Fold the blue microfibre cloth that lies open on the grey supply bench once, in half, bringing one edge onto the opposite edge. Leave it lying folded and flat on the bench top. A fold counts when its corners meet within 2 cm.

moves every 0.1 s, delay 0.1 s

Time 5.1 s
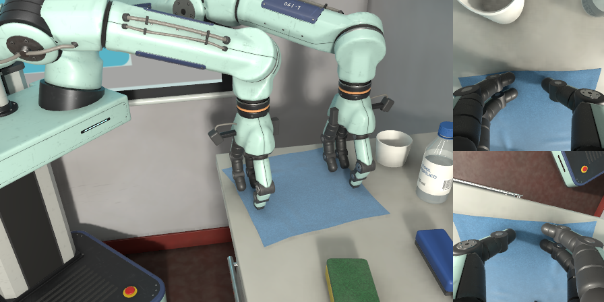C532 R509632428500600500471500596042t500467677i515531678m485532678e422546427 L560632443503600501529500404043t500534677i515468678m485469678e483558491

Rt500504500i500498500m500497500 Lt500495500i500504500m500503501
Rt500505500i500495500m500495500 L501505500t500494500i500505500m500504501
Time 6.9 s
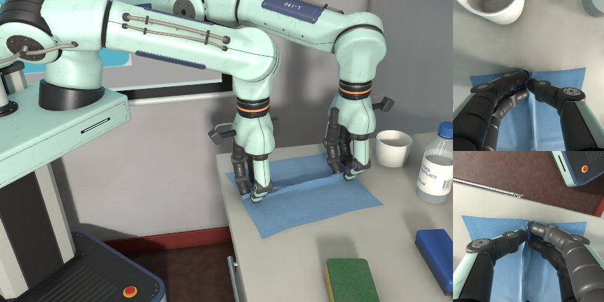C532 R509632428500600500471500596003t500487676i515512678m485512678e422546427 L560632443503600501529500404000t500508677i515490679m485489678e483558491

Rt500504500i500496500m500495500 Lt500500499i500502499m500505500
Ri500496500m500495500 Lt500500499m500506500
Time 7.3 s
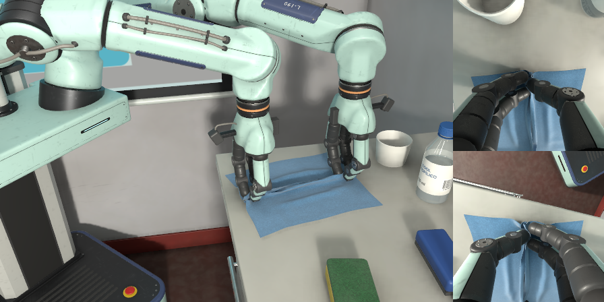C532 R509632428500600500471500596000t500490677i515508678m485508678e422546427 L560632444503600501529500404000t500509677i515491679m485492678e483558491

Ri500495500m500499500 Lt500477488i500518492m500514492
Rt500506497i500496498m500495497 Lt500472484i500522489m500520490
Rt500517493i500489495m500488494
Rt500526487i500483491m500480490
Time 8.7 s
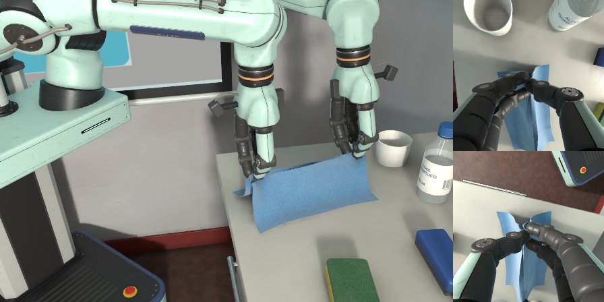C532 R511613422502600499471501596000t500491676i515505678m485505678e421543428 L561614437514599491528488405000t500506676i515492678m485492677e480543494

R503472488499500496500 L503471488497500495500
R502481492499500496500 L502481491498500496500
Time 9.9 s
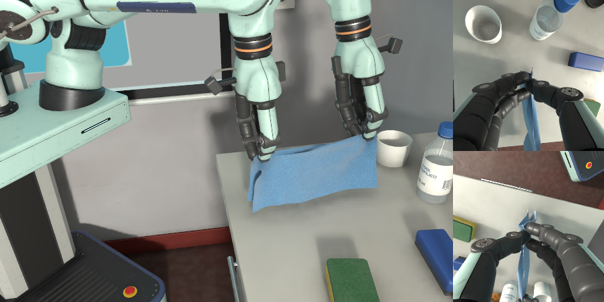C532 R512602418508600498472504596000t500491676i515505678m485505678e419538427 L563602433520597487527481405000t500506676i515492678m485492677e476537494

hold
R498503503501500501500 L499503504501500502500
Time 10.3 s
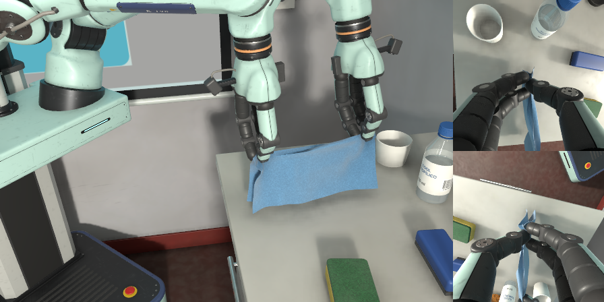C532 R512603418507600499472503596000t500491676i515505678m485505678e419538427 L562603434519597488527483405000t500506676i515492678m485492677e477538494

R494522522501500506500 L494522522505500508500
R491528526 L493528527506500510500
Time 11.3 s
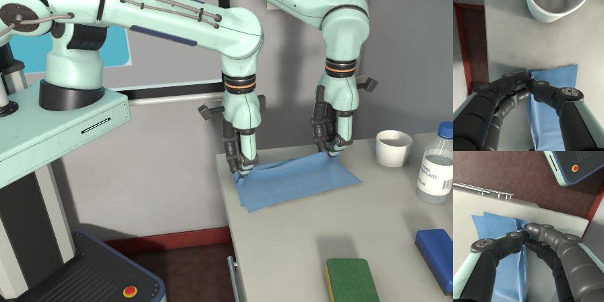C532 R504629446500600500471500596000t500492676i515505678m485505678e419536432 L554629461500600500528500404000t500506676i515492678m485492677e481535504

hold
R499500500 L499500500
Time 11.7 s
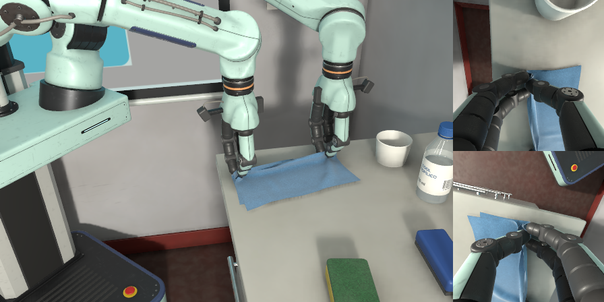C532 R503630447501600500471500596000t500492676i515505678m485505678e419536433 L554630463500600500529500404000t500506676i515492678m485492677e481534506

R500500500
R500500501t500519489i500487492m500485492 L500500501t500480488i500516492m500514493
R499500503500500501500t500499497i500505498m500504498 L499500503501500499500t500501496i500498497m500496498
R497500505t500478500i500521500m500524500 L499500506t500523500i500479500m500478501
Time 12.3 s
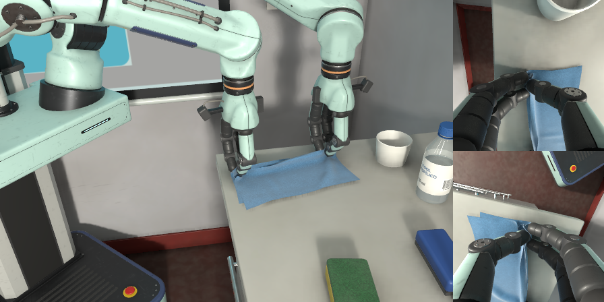C532 R503631449500600500471500596000t500488674i515511676m485510676e419536433 L554630464501600501528500404000t500510674i515488676m485487676e481533506

R495499513t500487501i500515501m500515501 L497500513t500515500i500486500m500488500
R495500513m500508500 L496500514t500505500i500494500
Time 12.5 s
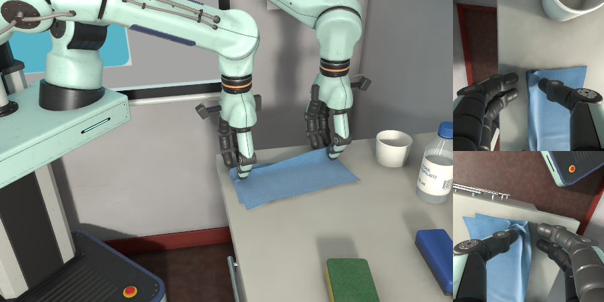C532 R502630451500600500472500596038t500468676i515528678m485528678e419535434 L553630466500600500528500404039t500532676i515471678m485469678e481531509

R496500513m500502500 L496500513
R496498512 L496499512
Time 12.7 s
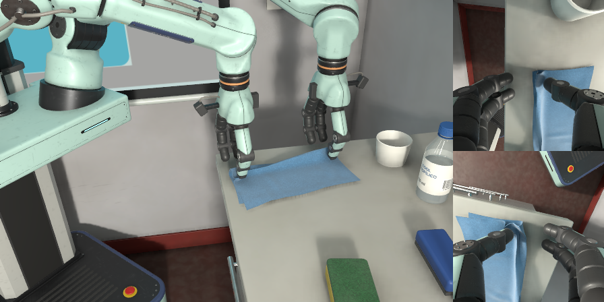C532 R501630454500600500471500596050t500463677i515535678m485535678e419534435 L552630469500600500528500404050t500538676i515464678m485464678e480529511

R496496510 L497496510
R497489508 L497489507
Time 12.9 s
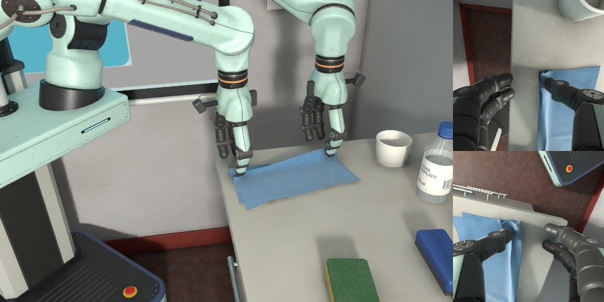C532 R500630456500600500471500596050t500463677i515535678m485536678e418533436 L552630472500600500528500404050t500537676i515464678m485464678e480527513

R499480506 L497480505
R501469501 L498469500
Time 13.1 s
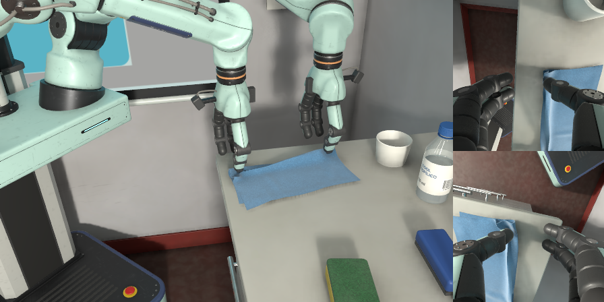C532 R500628458500600500471500596050t500463677i515535678m485536678e418532437 L551628474500600500528500404050t500537676i515464678m485464678e479525514

R502460496 L499460495
R504455490 L502455489
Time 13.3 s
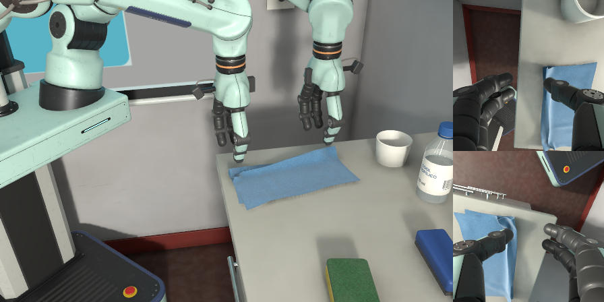C532 R500622459500600500471500596050t500463677i515535678m485536678e417529438 L551622474500600500528500404050t500537676i515464678m485464678e477522515

R505456485 L504456484
R505465484 L505464484
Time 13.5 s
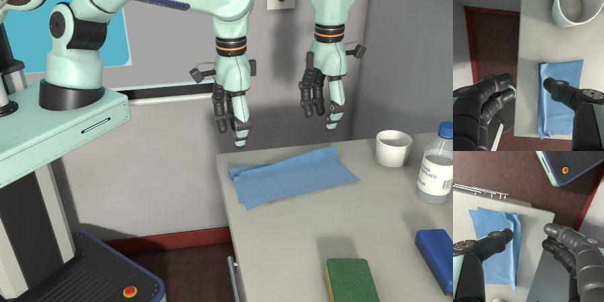C532 R501612457500600500471500596050t500463677i515535678m485536678e415527438 L551612472501600500528500404050t500537676i515464678m485464678e476520514

R505474485 L504474486
R503486492 L503487492
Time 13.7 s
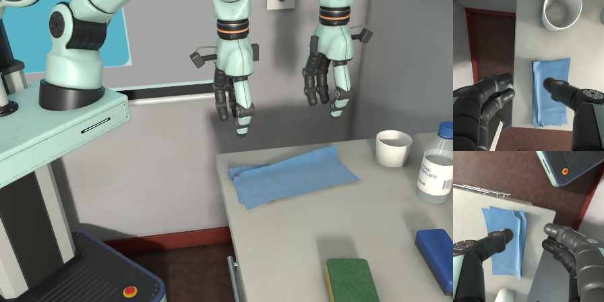C532 R502604453500600500471500596050t500463677i515535678m485536678e414525438 L552604468501600500528500404050t500537676i515464678m485464678e475521512

L501496497
hold
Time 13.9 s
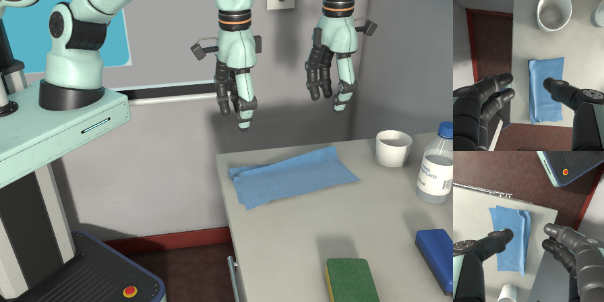C532 R502600451500600500471500596050t500463677i515535678m485536678e415526438 L553600466500600500528500404050t500537676i515464678m485464678e475522510

hold
R499500498t500502500i500498500m500499500 L498511490499500500500
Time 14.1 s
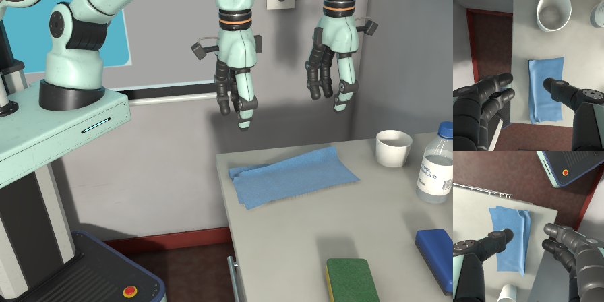C532 R503600451500600500471500596050t500463677i515535678m485536678e415526439 L553600466500600500529500404050t500537676i515464678m485464678e475523510

R500501497t500505500i500495500m500495500 L498523479498500500500
R500502496t500508500i500492500m500492500 L502533472498500499500
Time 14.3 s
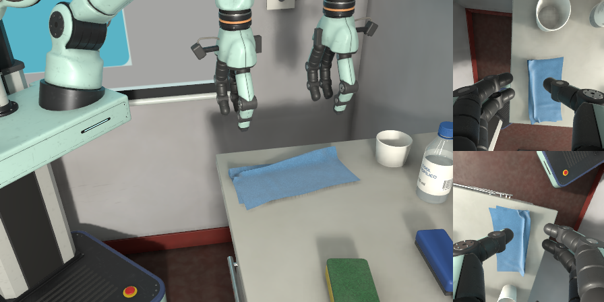C532 R502600451500600500471500596050t500463677i515535678m485536678e415526438 L552602465500600500529500404050t500537676i515464678m485464678e476523509

R500503495t500510500i500489500m500489500 L508537470497500499500
R499504494t500511500i500489500m500489500 L509540472497500499500
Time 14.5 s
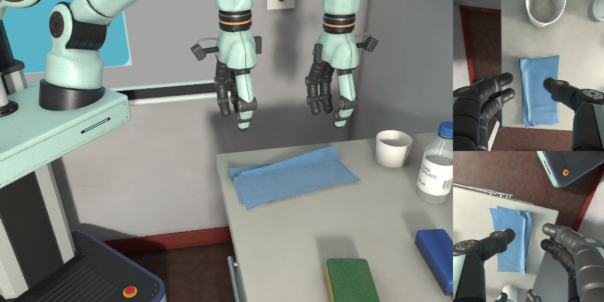C532 R502601450500600500471500596042t500467677i515531678m485532678e415526438 L552609459501600498528498404050t500537676i515464678m485464678e477527506

R499506493501500500500t500504499i500497499m500498499 L508540477497500499500
R499507492t500512496i500491497m500491497 L505535484
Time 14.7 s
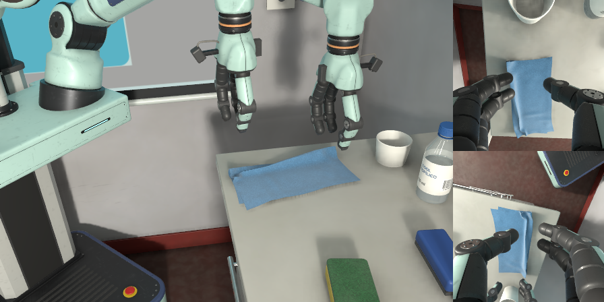C532 R502602449500600500471500596029t500474677i515524678m485525678e414526437 L554617452501600497528497404050t500537676i515464678m485464678e479534502

R499507491501500500500t500502500i500498500m500498500 L503527492
R499509490501500501500t500502500i500498500m500499500 L501517499
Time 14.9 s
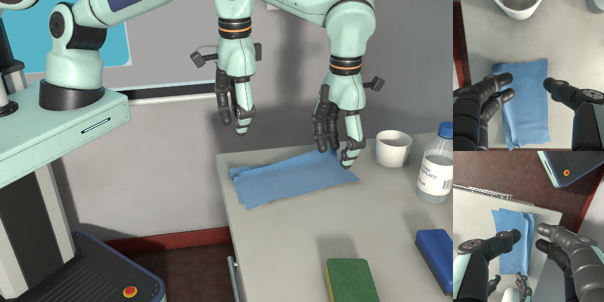C532 R502603447500600501471499596023t500477675i515522677m485523677e414526435 L555625448501600495528495404050t500537676i515464678m485464678e481540499

R499511489t500510497i500492498m500493498 L499510505e502497508
R499512489501500500500t500499501i500500501m500500501 L497504510
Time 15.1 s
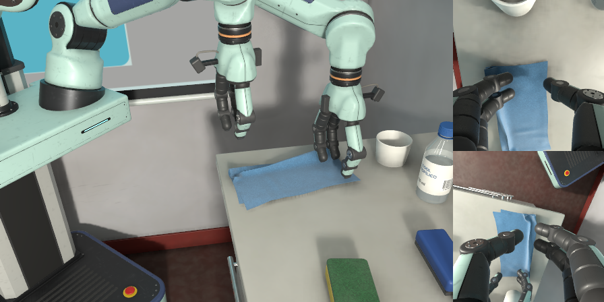C532 R502605445499600502472498596018t500479675i515520677m485521677e414527434 L555630448501600495528495404050t500537676i515464678m485464678e482542499

R499512489t500503500i500498500m500498500 L496501513
R498513488501500500500t500493503i500504502m500503502 L495499513
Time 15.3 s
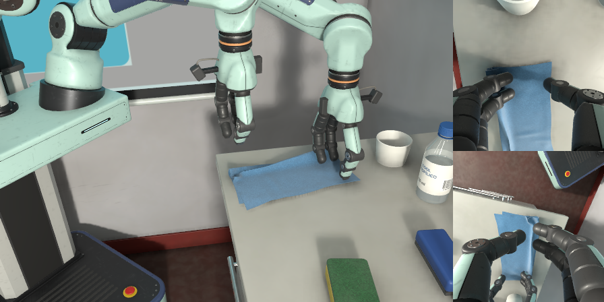C532 R502608443499600502471497596009t500485674i515516676m485517676e414528432 L555631450501600495528495404050t500537676i515464678m485464678e482540501

R499514488e500507487 L495500514
R499514489501500500500t500496501e501507487 L496500514
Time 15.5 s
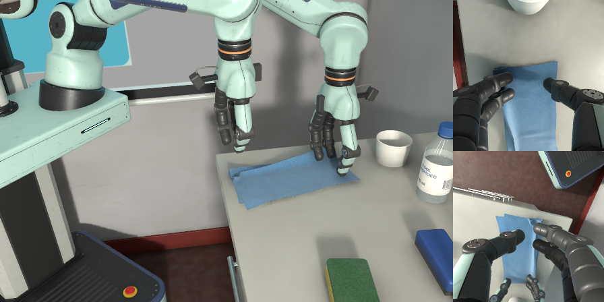C532 R501611440499600503471497596013t500482675i515517677m485519677e414528430 L554631453501600495528495404050t500537676i515464678m485464678e482537503

R499514489501500500500 L496500512
R499513490501500500500 L497501508
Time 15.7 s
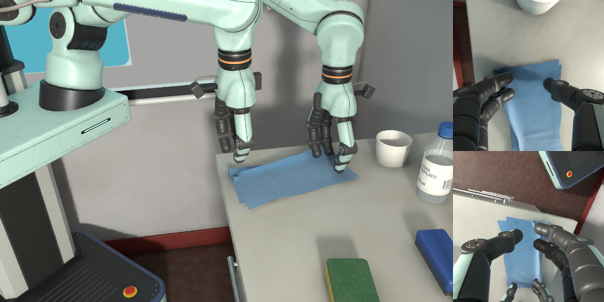C532 R501614438499600504471496596018t500479677i515519678m485520678e414530427 L553631456501600495528494404050t500537676i515464678m485464678e481534506

R499513490501500500500 L499501504
R499513491501500500500 L500498501
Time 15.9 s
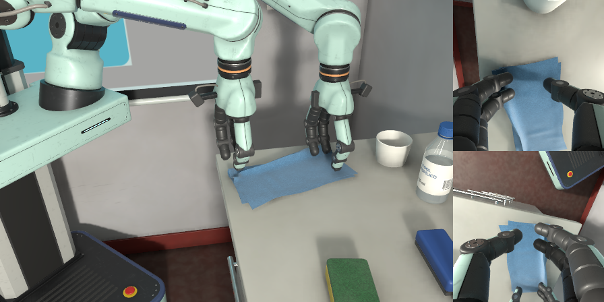C532 R501617435499600504471495596019t500478676i515519678m485520678e415531425 L553631458501600495528494404050t500537676i515464678m485464678e481533507

R499512492 L500492501
R499509494501500500500 L499480501501500500500
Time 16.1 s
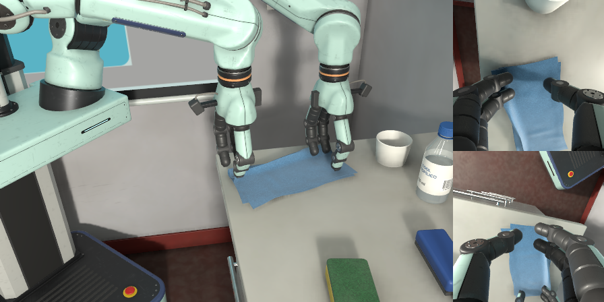C532 R501620433499600505471495596019t500478676i515519678m485520678e415532423 L553631458501600495528494404050t500537676i515464678m485464678e481532507

R499507494 L499470502502500500500
R499505495 L501461504503500501500
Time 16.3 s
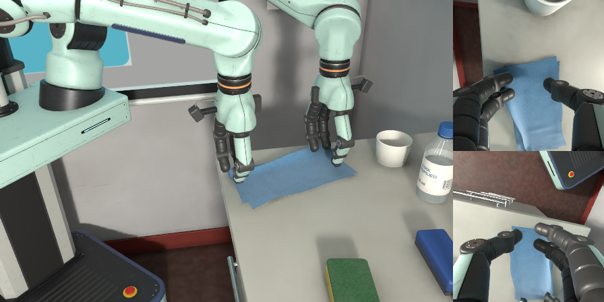C532 R501622432499600506471494596019t500478676i515519678m485520678e415533422 L553627459501600495528495404050t500537676i515464678m485464678e480531507

R499503497 L503457508
R500501500 L501459509502500501500
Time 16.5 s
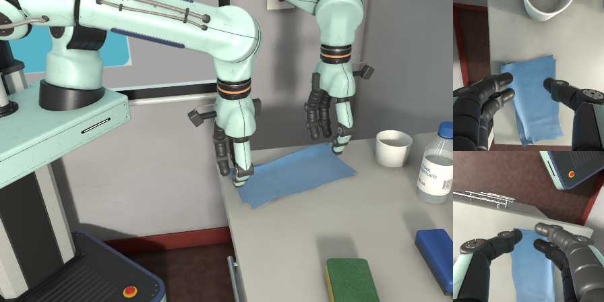C532 R500623431499600506471494596019t500478676i515519678m485520678e415534421 L553619459501600497528497404050t500537676i515464678m485464678e479529507

L498464508503500501500
L498478504
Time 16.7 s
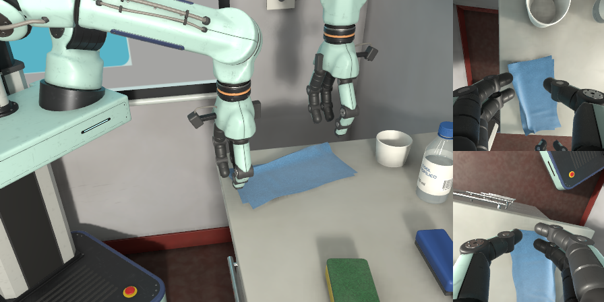C532 R500623431499600506472494596019t500478676i515519678m485520678e415534421 L553610461501600498528498404050t500537676i515464678m485464678e477526508

L499493501
hold
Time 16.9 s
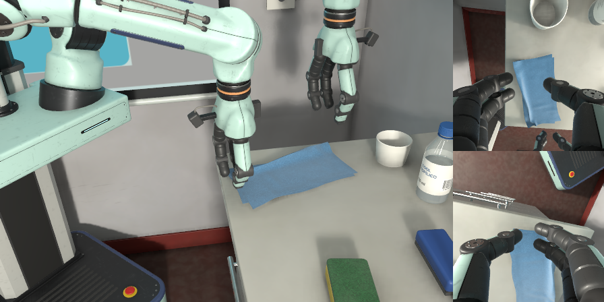C532 R500623431499600506471494596019t500478676i515519678m485520678e415534421 L553604462500600500528500404050t500537676i515464678m485464678e476525508

hold
R502506500500500501500 L500500500
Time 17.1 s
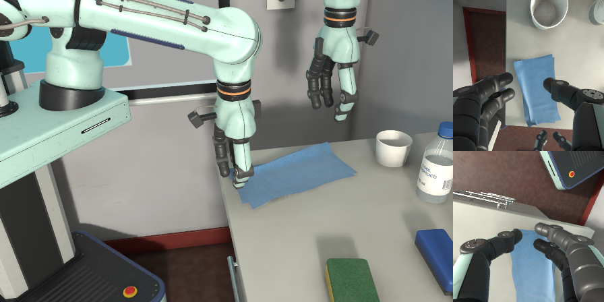C532 R500623431499600506472494596019t500478676i515519678m485520678e415534421 L553604463500600500528500404050t500537676i515464678m485464678e476525507

R504513501
R504517501
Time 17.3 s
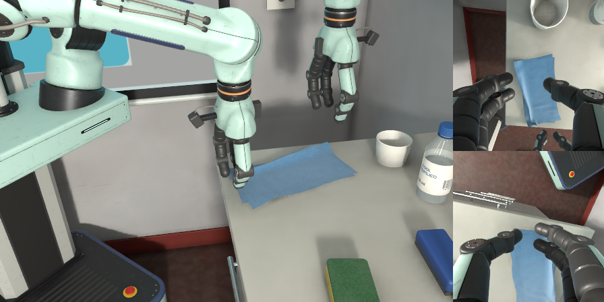C532 R501624431498600506472494596019t500478676i515519678m485520678e415535422 L553604462500600500528500404050t500537676i515464678m485464678e477526507

R503515499
R501511499
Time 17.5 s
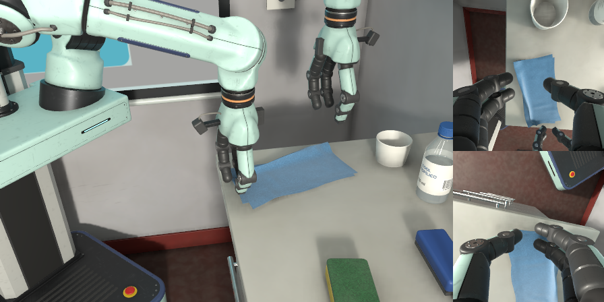C532 R502628431497600506471493596019t500478676i515519678m485520678e417538422 L553604463500600500528500404050t500537676i515464678m485464678e477526507

R500509500
R500507500
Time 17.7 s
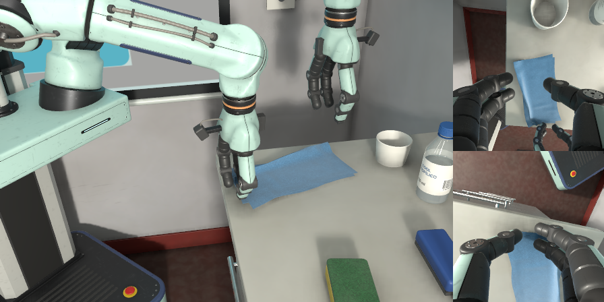C532 R502631431498600506472493596019t500478676i515519678m485520678e418539422 L553604463500600500528500404050t500537676i515464678m485464678e477526507

R500504500
hold
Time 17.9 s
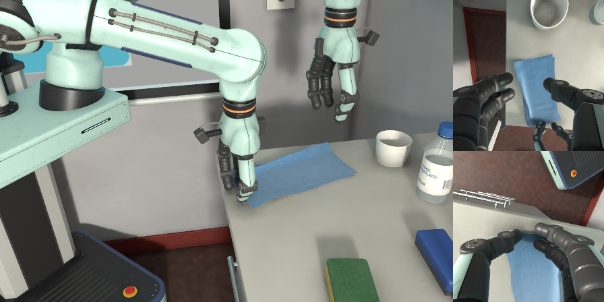C532 R502632431498600506472494596019t500479676i515519678m485520678e418540422 L553604463500600500528500404050t500537676i515464678m485464678e477526507

hold
Ri500512500m500512500
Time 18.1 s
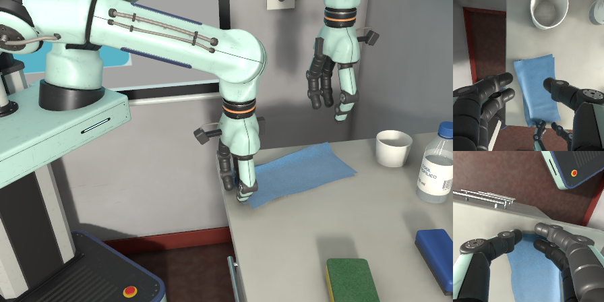C532 R502632431498600506472494596018t500479676i515519678m485520678e418540422 L553604463500600500528500404050t500537676i515464678m485464678e477526507

Ri500515502m500515502
Ri500519504m500519504
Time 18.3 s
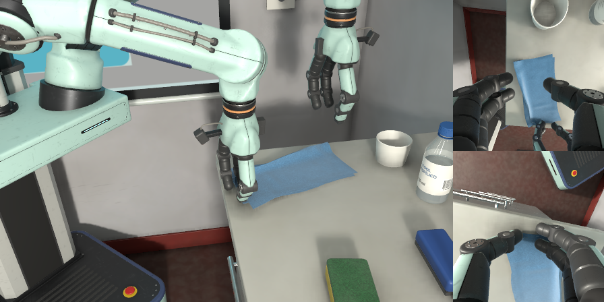C532 R502632431498600506472494596024t500479676i515525678m485525678e418540422 L553604463500600500528500404050t500537676i515464678m485464678e477526507

Ri500519503m500519503
Ri500517501m500517501
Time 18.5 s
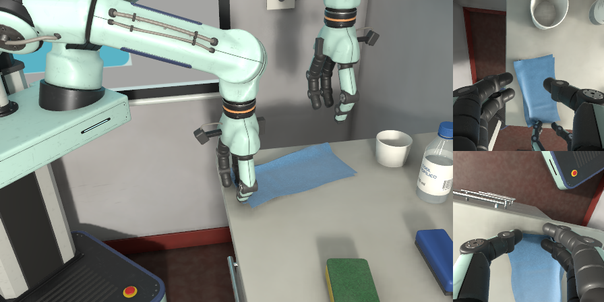C532 R502632431498600506472494596034t500479676i515536681m485535680e418540422 L553604463500600500528500404050t500537676i515464678m485464678e477526507

Ri500514499m500515500
Ri500513498m500515499
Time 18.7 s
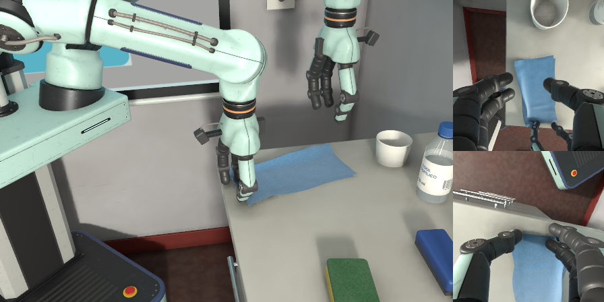C532 R502632431498600506472493596044t500479676i515546681m485545681e418540422 L553604463500600500528500404050t500537676i515464678m485464678e477526507

Ri500513498m500514498
Ri500513498m500513498
